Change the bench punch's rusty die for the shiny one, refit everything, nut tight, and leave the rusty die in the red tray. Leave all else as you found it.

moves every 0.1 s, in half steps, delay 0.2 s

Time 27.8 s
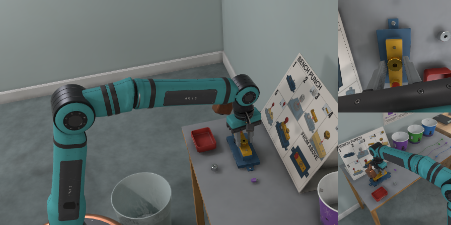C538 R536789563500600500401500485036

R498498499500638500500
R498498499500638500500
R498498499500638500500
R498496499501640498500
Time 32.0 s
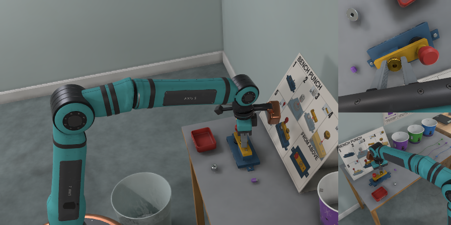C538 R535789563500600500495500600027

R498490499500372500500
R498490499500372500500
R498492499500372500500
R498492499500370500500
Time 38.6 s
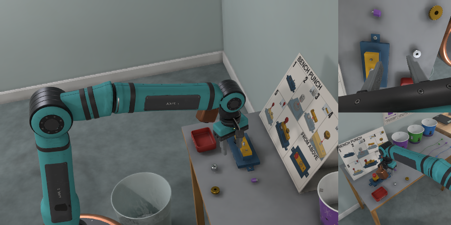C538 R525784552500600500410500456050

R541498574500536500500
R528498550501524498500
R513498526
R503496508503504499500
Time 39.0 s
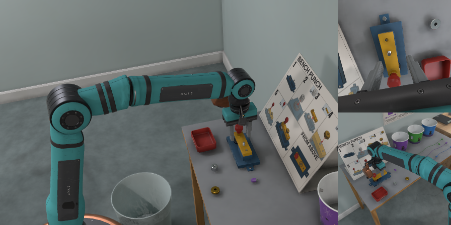C538 R534784568500600499402499481050

hold
hold
hold
R498520499
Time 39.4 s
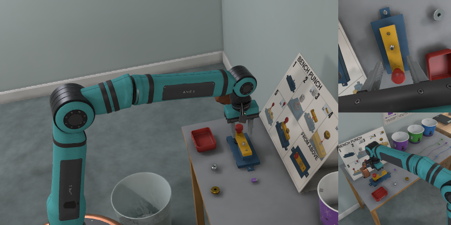C538 R534784569500600500402500483050

R498540499
R499550497
R499544497
R496526498
R496512498
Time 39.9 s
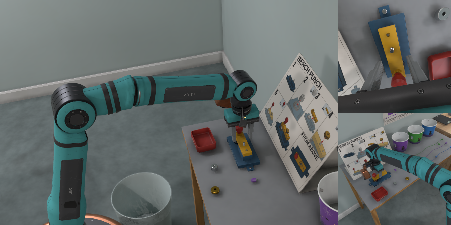C538 R535790569500600500402500483050

hold
R498496499500500500460
R498496499500500500460
R498496499500500500460
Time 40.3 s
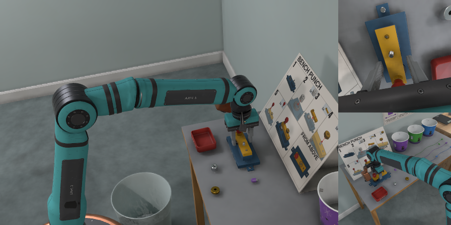C538 R534794569500600500402500483050

R498498499500500500468
hold
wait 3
R498480499
R498464499
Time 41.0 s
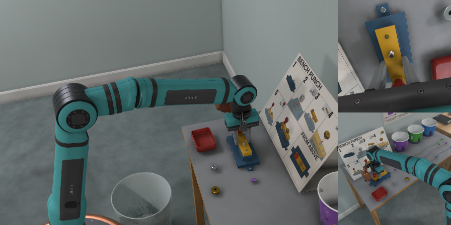C538 R535793569500600500402500483031

R496448498
R496442494
R490448469
R482454439
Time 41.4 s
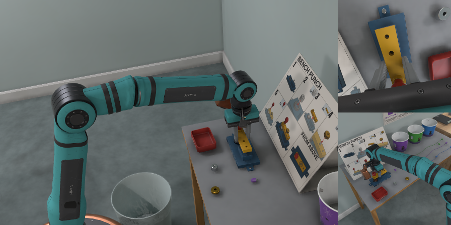C538 R534787569500600500402500483031

R470470407
R463482389
R462492377
R463498375
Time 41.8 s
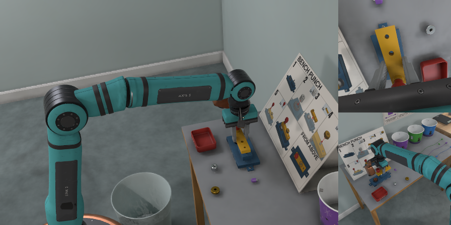C538 R530781556500600501402500482031

R464510378
R466524388
R473554415
R482576448
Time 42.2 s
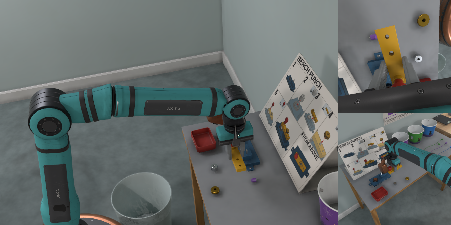C538 R525782537500600501402500482031

R491580476498500499500
R495564491
R496536498
hold
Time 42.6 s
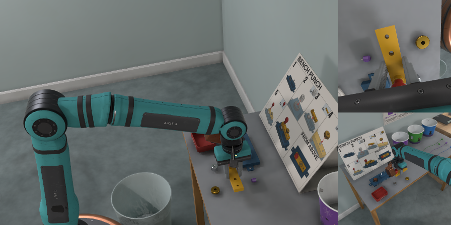C538 R522795529500600500402500483031

hold
hold
R499506497
R499516497500502500500
R499522497
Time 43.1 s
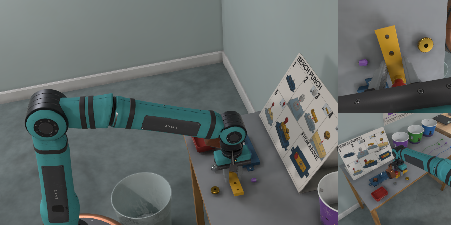C538 R522798529500600500402500483031

R498522499
hold
R498504499
hold
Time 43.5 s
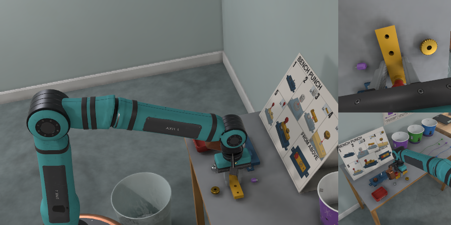C538 R522802528500600500401500483031

hold
R498500499498500499519
hold
hold
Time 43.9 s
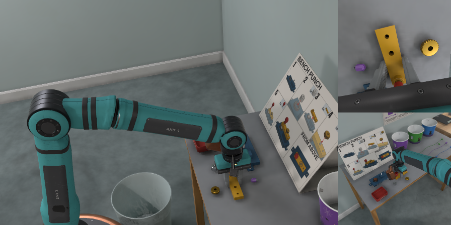C538 R522803528500600500401500483032

hold
R498486499
R498464499
R498438499
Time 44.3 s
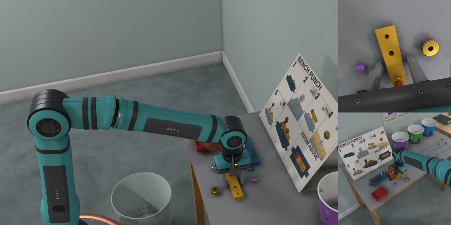C538 R522803528500600499401500483050

R499414502
R501408516
R509416544
R514438575502500501492
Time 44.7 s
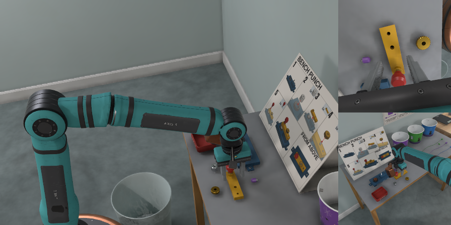C538 R522792529500600500401500483050

R520466601
R522486616
R522496625
R524496625
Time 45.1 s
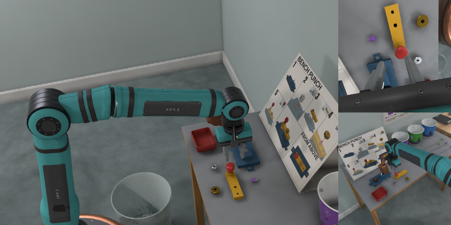C538 R526783544500600500401500483042

R524498625
R524506621501498498500
R522522611
R515536584
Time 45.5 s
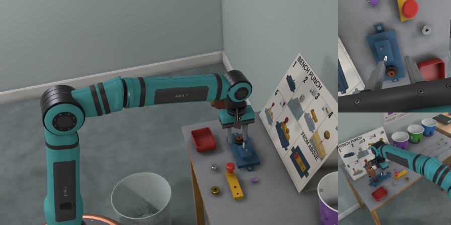C538 R531783566500600499401500483042

R508544550
R502538519
R498522504
hold
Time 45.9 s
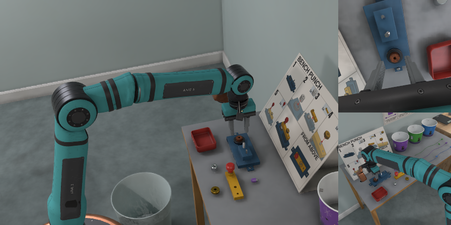C538 R533789577500600499401500483042

hold
R498498499
hold
R498500499
R498510499
R498522499
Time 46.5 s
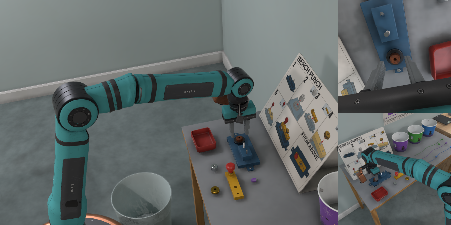C538 R533791577500600500402500483042

R498528499
R498526499
R498516499
hold
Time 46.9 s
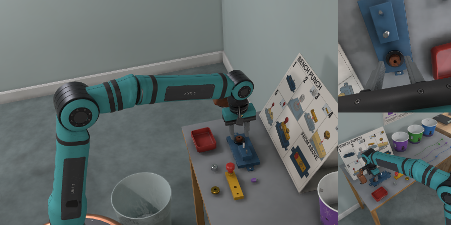C538 R533795577500600500402500483042

hold
R496498498500500500460
R496498498500500500460
R498498499500500500470
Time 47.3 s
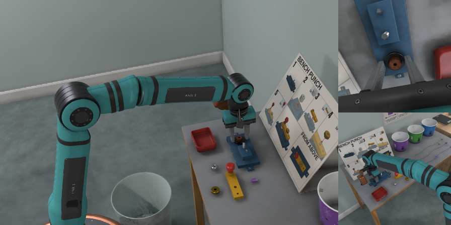C538 R533797577500600500402500483040

R498498499
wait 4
R498480499
R496462500
R487438500
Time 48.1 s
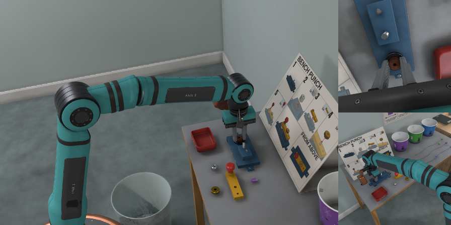C538 R533797577500600500402500483023

R472428503
R439438507
R410460514
R389480517
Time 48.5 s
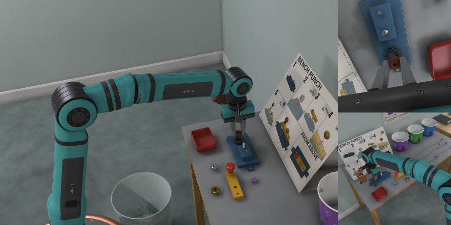C538 R530787578500600500402500483023

R382492518
R385506516
R394518515
R427530511
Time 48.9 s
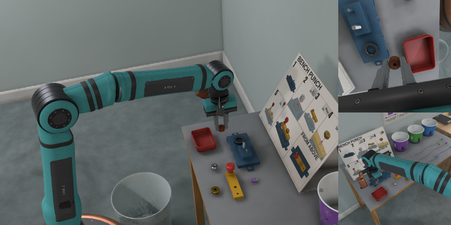C538 R515784581501600500402500483023

R458534505
R484526501
hold
hold
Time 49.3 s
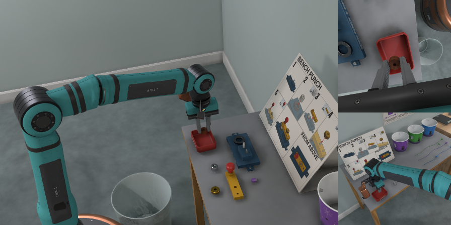C538 R501789583500600500402500483023

hold
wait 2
R496520498
R496544498
R496554498
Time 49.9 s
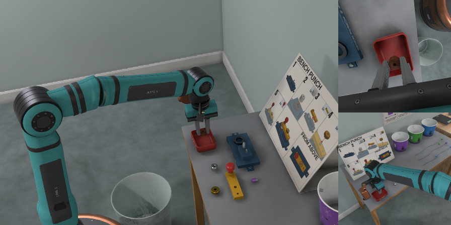C538 R500791583500600500402500483023

R499544497
R499524497
hold
hold
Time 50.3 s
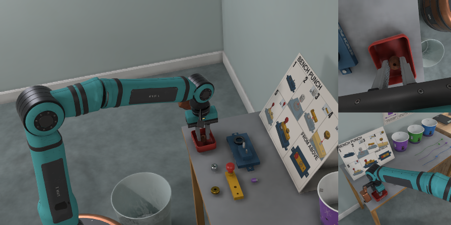C538 R500799583500600500402500483023

hold
R498498499500500500515
R498498499500500500511
hold
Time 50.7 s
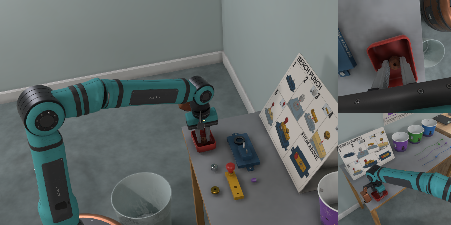C538 R500800583500600500402500483036

hold
R496484498
R496460498
R499432493
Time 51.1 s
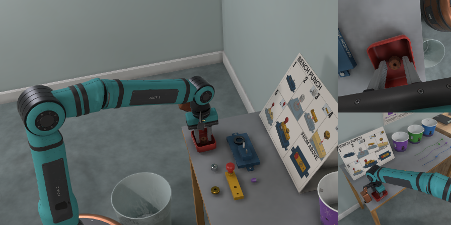C538 R500800583500600500402500483034

R503408479
R510412450500500500510
R516438413
R523468383
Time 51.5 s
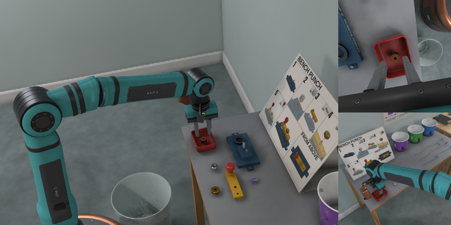C538 R500789581500600500402500483034

R528490367
R526512371
R522538385
R516556413
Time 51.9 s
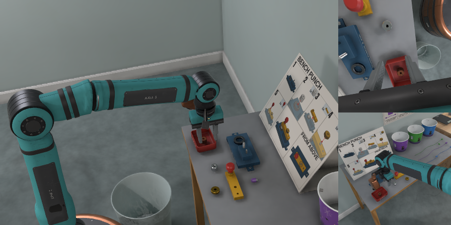C538 R505784559500600501402500483044

R508562449
R504550477
R499530493
hold
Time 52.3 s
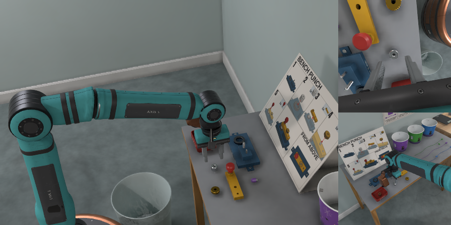C538 R507792548500600500402500483044

hold
hold
R498510499
R501522498
R501530498
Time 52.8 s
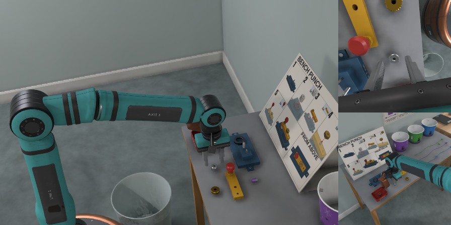C538 R507795548500600500402500483044

R499528497
R498518499
hold
hold
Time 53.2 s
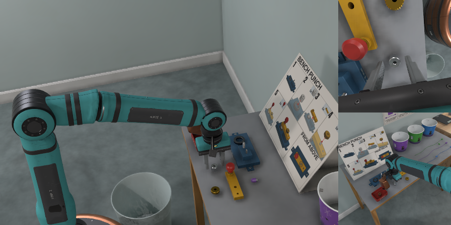C538 R508800548500600500402500483044

R498498499500500500460
R498496499500500500460
R498496499500500500462
hold
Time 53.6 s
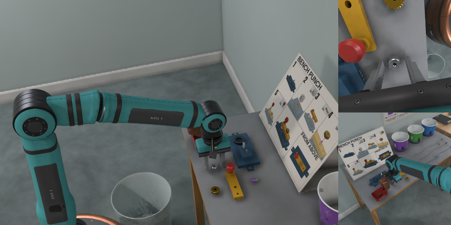C538 R508801548500600500402500483027

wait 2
R496476498
R498450499
R499420502
R507404510
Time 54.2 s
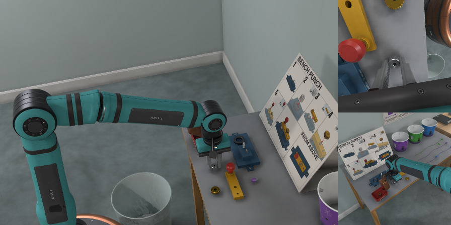C538 R508799548500600500402500483023

R525414531
R547438557
R567468579
R577486592
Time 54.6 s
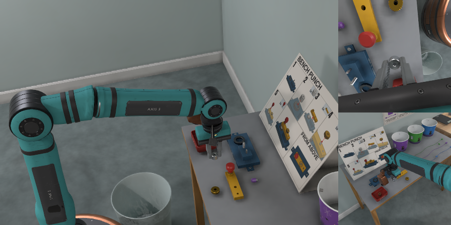C538 R510785551500600500402500483023

R580494598
R579502597
R567524584
R553548566
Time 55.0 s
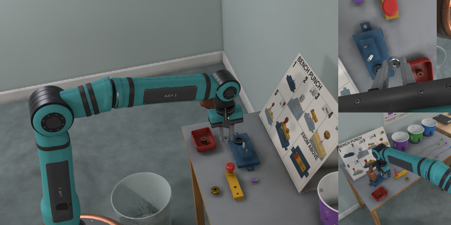C538 R522782564499600499402499483023

R531560538
R514554517
R500534504
hold
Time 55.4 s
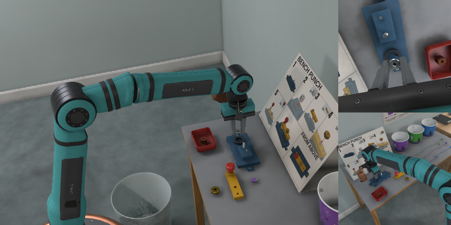C538 R533789577499600499402499483023

hold
hold
hold
R499500497
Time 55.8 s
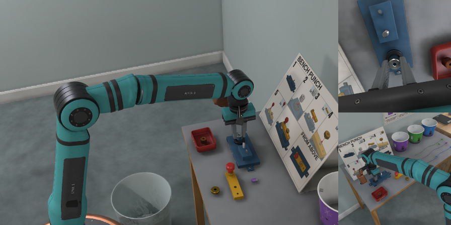C538 R533794578500600500402500483023

R499504497
R499512497
R497518497
R497516497
hold
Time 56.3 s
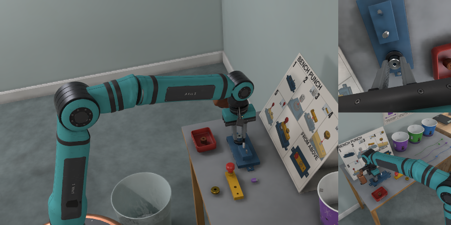C538 R533796577500600500402500483023

hold
hold
R498498499500500500519
hold
hold
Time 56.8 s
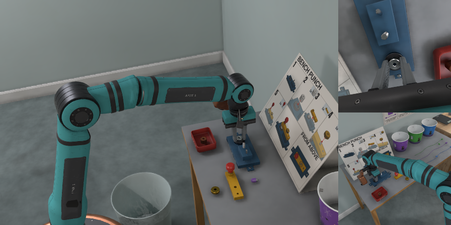C538 R533797577500600500402500483023

hold
R496484498
R496460498
R493438481
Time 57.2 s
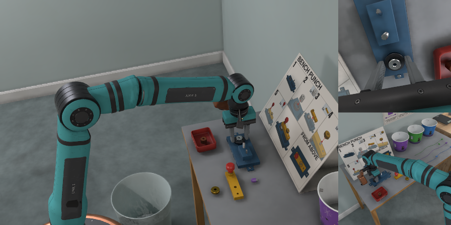C538 R533797577500600500402500483042

R489426451
R481438417501500498508
R475462387
R469484370
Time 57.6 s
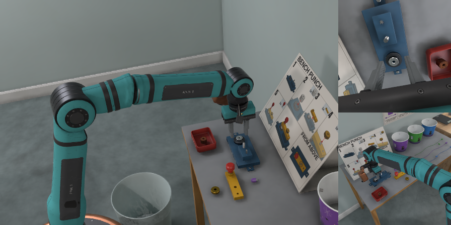C538 R532786571500600500402500483050

R469494361
R469498361
R469498361
R471498377
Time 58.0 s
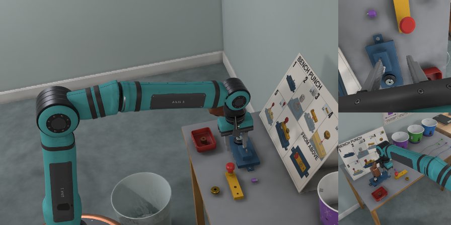C538 R527785551500600501402501483050

R477498401
R484498433
hold
hold
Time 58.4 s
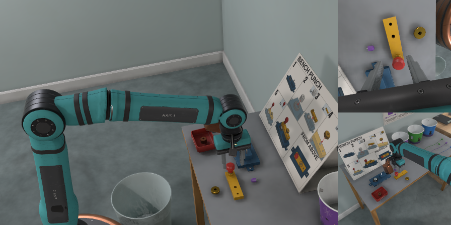C538 R523785531500600501402501483050

R497496497
hold
hold
hold
R500520500500502500500
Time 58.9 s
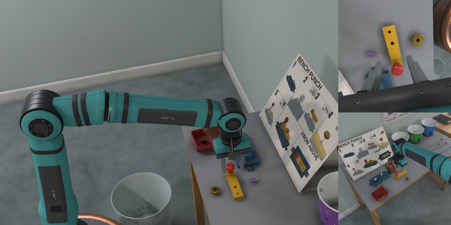C538 R522785528500600500402500483050

R500544500
R500570500
R498580499
R497574501
R498556499
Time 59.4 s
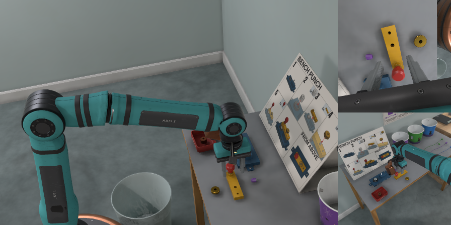C538 R522791528500600500401500483050

R498530499
hold
hold
R498498499500500500460
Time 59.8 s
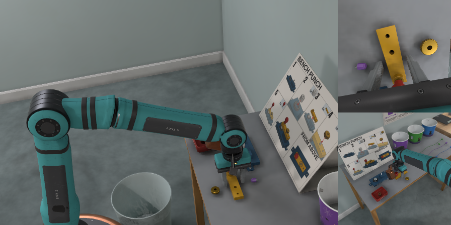C538 R522802528500600500401500483050

R498498499500500500460
R498498499500500500460
R498496499500500500490
R498496499500500500490
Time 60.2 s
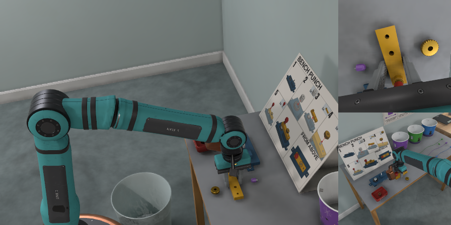C538 R522803528500600500401500483032

R498496499500500500490
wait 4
R498476499
R498454499
R499426502
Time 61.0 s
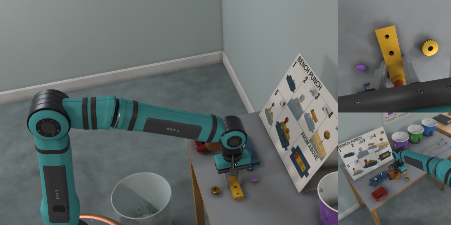C538 R522802528500600500401500483031

R498410508
R507412532
R515426558
R524454586
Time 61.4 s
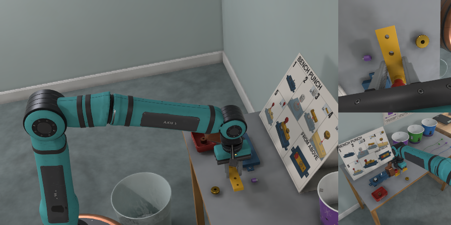C538 R523790529500600500401500484031

R529478605
R531492615
R532496618
R533498616
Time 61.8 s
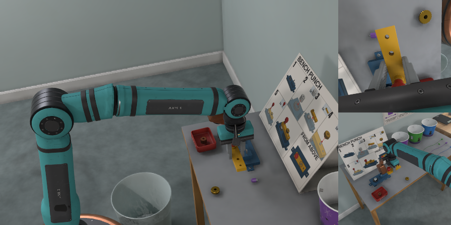C538 R527783544500600499401500484031

R532498609
R523506585
R514512555
R505510527
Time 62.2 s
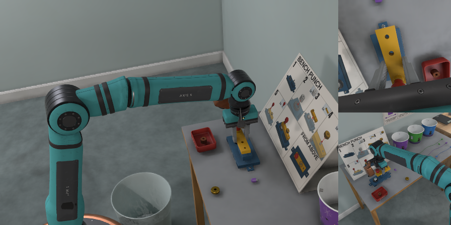C538 R533783564500600499401500484031

hold
R499500502
hold
hold
